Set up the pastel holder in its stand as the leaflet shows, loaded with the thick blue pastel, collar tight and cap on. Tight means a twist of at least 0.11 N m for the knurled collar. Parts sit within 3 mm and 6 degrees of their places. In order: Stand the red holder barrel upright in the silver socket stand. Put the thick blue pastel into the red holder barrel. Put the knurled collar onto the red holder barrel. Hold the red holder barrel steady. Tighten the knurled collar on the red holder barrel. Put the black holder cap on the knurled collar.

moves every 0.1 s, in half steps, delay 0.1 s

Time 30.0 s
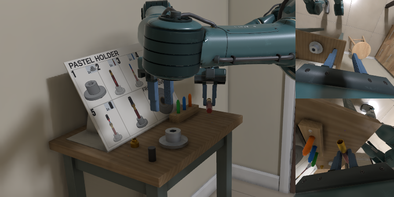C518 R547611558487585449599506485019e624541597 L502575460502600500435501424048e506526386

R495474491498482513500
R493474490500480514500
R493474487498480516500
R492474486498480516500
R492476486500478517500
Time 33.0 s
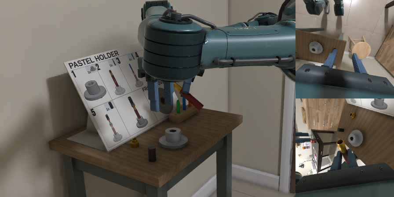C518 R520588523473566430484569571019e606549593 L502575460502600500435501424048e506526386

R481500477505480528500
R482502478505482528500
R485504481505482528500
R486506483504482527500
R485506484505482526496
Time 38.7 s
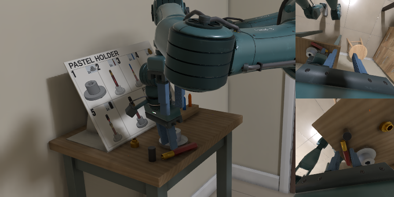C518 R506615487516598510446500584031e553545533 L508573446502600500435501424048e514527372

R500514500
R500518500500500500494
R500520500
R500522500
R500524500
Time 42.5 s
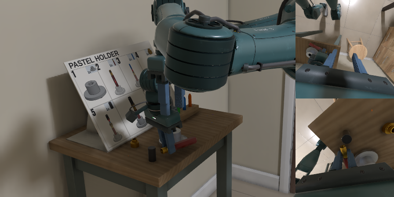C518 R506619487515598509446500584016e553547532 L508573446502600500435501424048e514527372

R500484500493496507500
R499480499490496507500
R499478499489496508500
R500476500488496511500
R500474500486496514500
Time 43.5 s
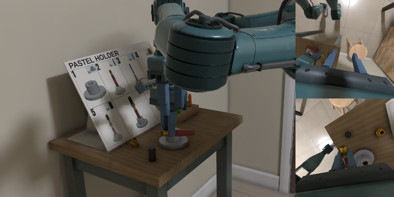C518 R506606487495599487439507579016e558542552 L508573446502600500435501424048e514527372

R500470508480492517500
R500470508480492517500
R500470511478494518500
R497470514478492518500
R498474516478492518500
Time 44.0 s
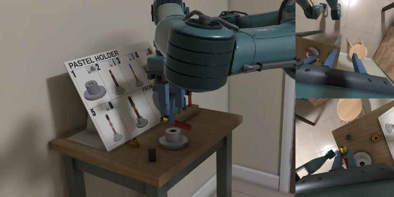C518 R506597489481593469433511573016e566543565 L508573446502600500435501424048e514527372

R500476514478492521500
R500476517478492521500
R500478517477492519500
R501480518477492519500
R502482520478494518500
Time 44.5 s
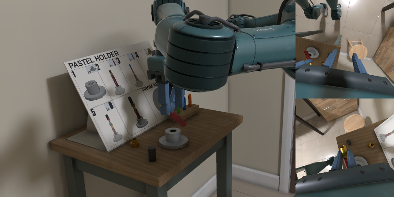C518 R505590493468580449425512565016e577548576 L508573446502600500435501424048e514527372

R502484520478492518500e545522529
R502486517477492519500
R502488517478492521500
R504492518480494519500 L500500500
R505494520480494517500
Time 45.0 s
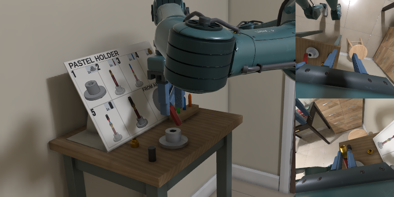C518 R506585499459561432419510558016e589555583 L508573446502600500435501424048e514527372

R505496520480494517500
R505496520483494517500
R505498517483494517500
R504498516484494515500
R505502514486494514500
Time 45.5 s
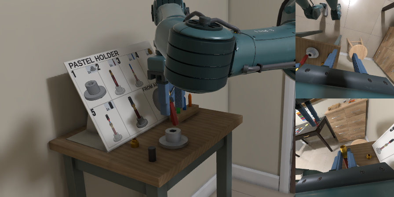C518 R508584504455542421415507552016e599565584 L508573446502600500435501424048e514527372

R507502513486494514500
R507502510486494511500
R505502509487496510500
R505502509490496510500
R505504509491498508500
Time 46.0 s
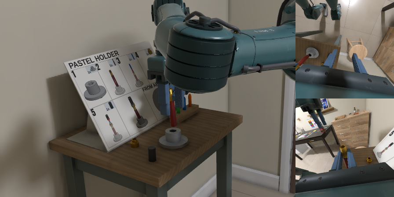C518 R509584507455526414412503547016e605574581 L508573446502600500435501424048e514527372

R504504507493498507500
R501502504494498506500
hold
R501500501
hold
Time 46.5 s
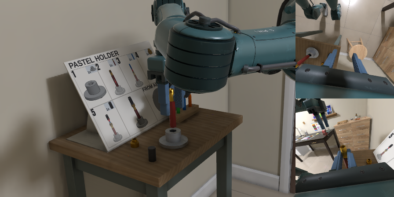C518 R510585509456518412411501545016e607578579 L508573446502600500435501424048e514527372

hold
R499502499
R499504499
R499504499
R499506499
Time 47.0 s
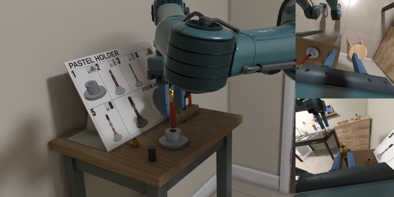C518 R510585509456518412411501545016e607579579 L508573446502600500435501424048e514527372

R499506499
R500506500
R500508500
R500508500
R500508500
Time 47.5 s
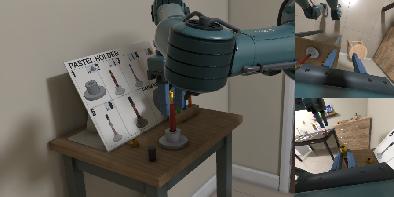C518 R510587509456518412411501545016e607579579 L508573446502600500435501424048e514527372

R500508500
R500508500
R500508500
R500508500
R500506500
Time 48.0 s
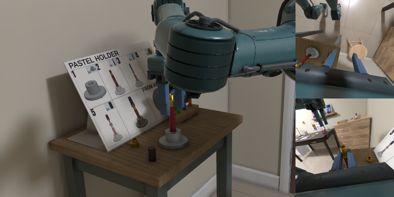C518 R510589509456518412411501545016e607580578 L508573446502600500435501424048e514527372

R500504500
R500504500
hold
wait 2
R500502500
hold
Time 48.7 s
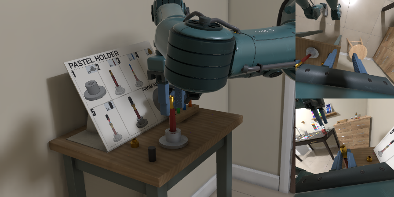C518 R510590509456518412411501545016e607581578 L508573446502600500435501424048e514527372

R500504500
R500506500
R501508501
R501510501
R500512500
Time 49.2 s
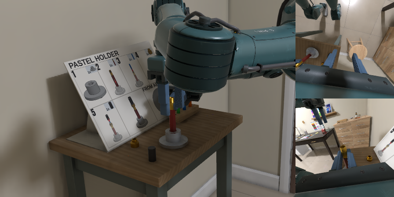C518 R510591509456518412411501545016e608582577 L508573446502600500435501424048e514527372

R500510500
R500510500
R500510500
R500508500
R500508500
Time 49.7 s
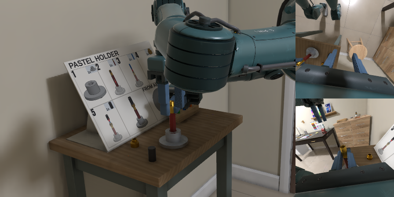C518 R510594509456518412411501545016e608582576 L508573446502600500435501424048e514527372

R500506500
R500504500
hold
hold
R500506500
R500508500
hold
R500510500
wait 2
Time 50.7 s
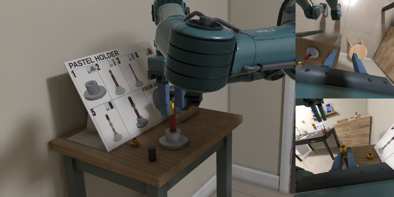C518 R510595509456517412411501545016e608583576 L508573446502600500435501424048e514527372

R499506501
R499504501501500499516
R500502500
R500502500
hold
hold
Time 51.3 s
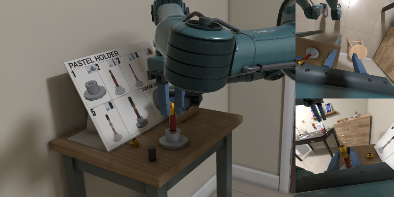C518 R510595509456518412411501545032e608583576 L508573446502600500435501424048e514527372

hold
hold
R501500504
R504500510
R507500516504500499500
R508498517507500496500
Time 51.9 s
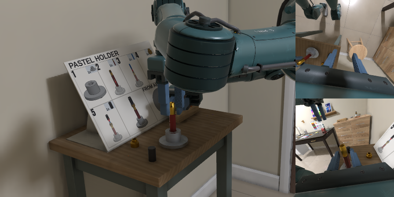C518 R510595510456518412411501545032e608583576 L508573446502600500435501424048e514527372

R511498523511502492500
R514498526513502490500
R513498534516502490500
R513498537517502489500
R515498541520502486500
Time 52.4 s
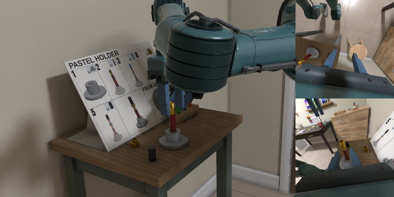C518 R514595517456532416412502547032e611576582 L508573446502600500435501424048e514527372

R516496546523502486503
R515496550524504485500e508448528
R513496551524504485496
R513496551526502484500
R512496553526504484497
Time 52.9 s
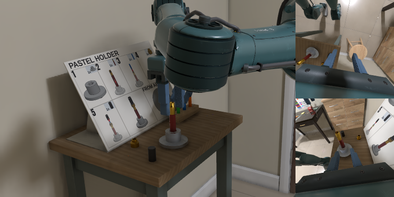C518 R518594531461557428413504550031e613562590 L508573446502600500435501424048e514527372

R510496554527504482500
R510496554529504481500
R510498554529504481500
R509500553527504482500
R510502551527504482503
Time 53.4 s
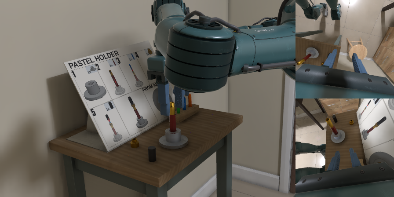C518 R520594546470579447416504555030e611553593 L508573446502600500435501424048e514527372

R509502547529504481500
R509504544529504481496
R509506541527502482500
R509508538526502484500
R508510534526504484500
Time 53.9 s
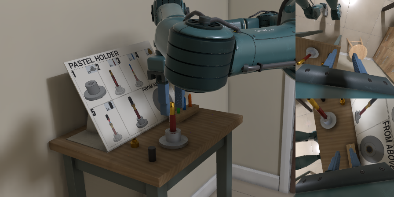C518 R523596557483594470419504558029e606547593 L508573446502600500435501424048e514527372

R506512530524504485500
R505514526523502486500
R505514523521502488500
R505516517519502488503
R504514516517502489500
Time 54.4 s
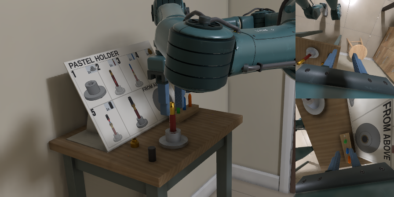C518 R524599564493599488420502561029e602545592 L508573446502600500435501424048e514527372

R503510514516502490500
R501508510513502493496
R501506507510502493500
hold
hold
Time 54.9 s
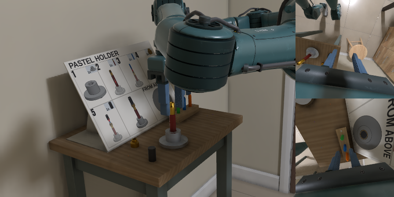C518 R525602567501600500422501562028e598544590 L508573446502600500435501424048e514527372

hold
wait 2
R500504500500500500503
R500508500
R500514500500500500497
R500520500500500500493
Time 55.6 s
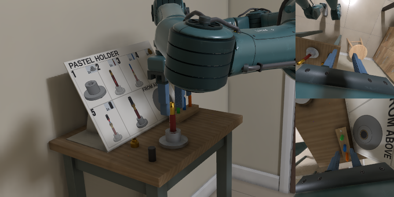C518 R525603567501600500422501562030e597545590 L508573446502600500435501424048e514527372

R500522500
R500524500
R501522501
R501520501e500500500
R501516501
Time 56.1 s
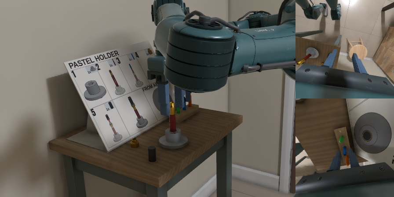C518 R525609567501600500422501562024e597547590 L508573446502600500435501424048e514527372

R500510500500500500503
hold
R500502500500500500496
hold
hold
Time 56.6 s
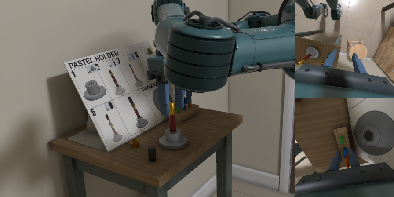C518 R525611567501600500422501562022e597547590 L508573446502600500435501424048e514527372

hold
hold
R500500500500500500497
hold
R500500500500500500497
hold
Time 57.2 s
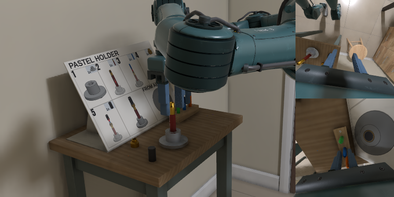C518 R525611567501600500422501562016e597547590 L508573446502600500435501424048e514527372

R500500500500500500497
hold
R500500500500500500497
hold
R500500500500500500497
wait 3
R500496500
R500492500
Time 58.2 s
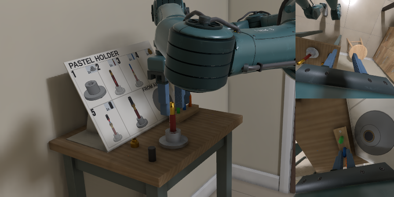C518 R525611567501600500422501562011e597547590 L508573446502600500435501424048e514527372

R500486500
R500482500
R500478500
R500474500
R500470500
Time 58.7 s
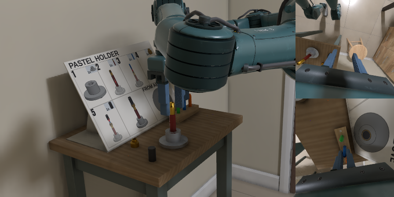C518 R525606567501600500422501562011e597545590 L508573446502600500435501424048e514527372

R500464500
R500456497500504500500
R500450494500506500500
R499448490500510500500
R496450487500512500500
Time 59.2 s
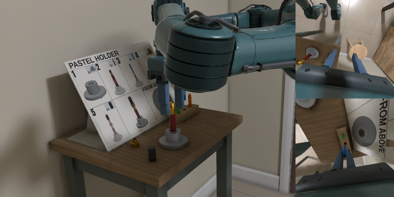C518 R525593566501600500425500566011e597540591 L508573446502600500435501424048e514527372

R495450480500516500500
R493452473500518500500
R492456469500522500500
R491460462500524500500
R490462455500524500500
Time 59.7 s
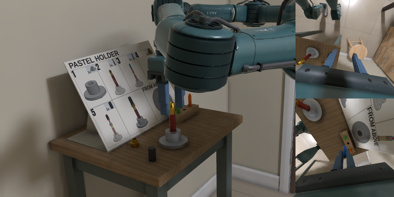C518 R523582560501600500436500577011e594536589 L508573446502600500435501424048e514527372

R488466445500524500500
R487470438499528499500
R484474435500528500500
R483478433500528500500
R483482430500530500500
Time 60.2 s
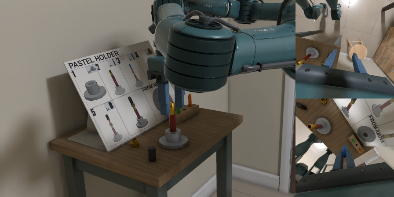C518 R520574544501600500457500590011e585533584 L508573446502600500435501424048e514527372

R484488429500530500500
R484492432500530500500
R483496433500530500500
R483498439500528500500
R486500445499526501500
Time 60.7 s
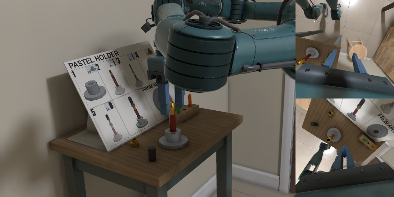C518 R515571525501600500486500599011e571530573 L508573446502600500435501424048e514527372

R487504449499526501500
R488506456500526500500
R489508463500524500500
R489506471500522500500
R492506477500520500500
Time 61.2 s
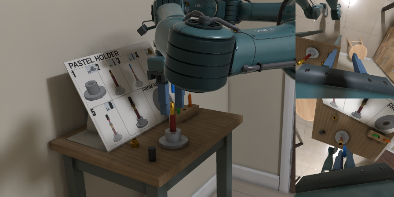C518 R512572514501600500507500600011e566530567 L508573446502600500435501424048e514527372

R493506484500516500500
R495506489500514500500
R496504493500512500500
R499502496499508501500
R499502499
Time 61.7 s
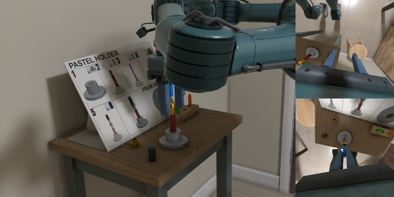C518 R510574511501600500520500598011e564531563 L508573446502600500435501424048e514527372

R500500500500502500500
hold
hold
R500502500
R500504500
R500506500
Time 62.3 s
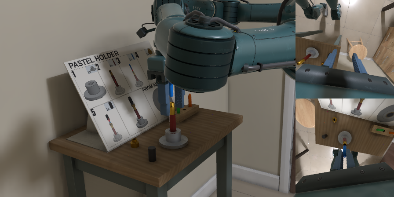C518 R510574511500600500522500598011e564531563 L508573446502600500435501424048e514527372

R500506500
R500508500
R500508500
R500510500
R500510500
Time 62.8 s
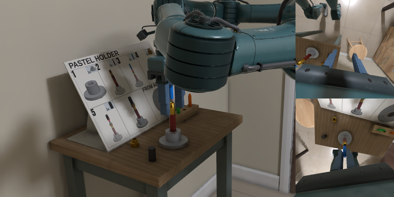C518 R510576511501600499522500598011e564532563 L508573446502600500435501424048e514527372

R500510500
R500510500
R501510501
R501510501
R500510500
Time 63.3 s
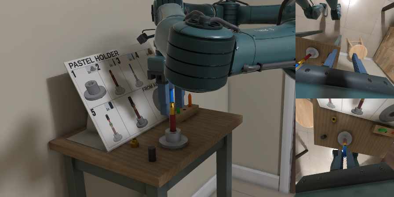C518 R511579511500600500522500598011e564533563 L508573446502600500435501424048e514527372

R500508500
R500506500
R499506499
hold
hold
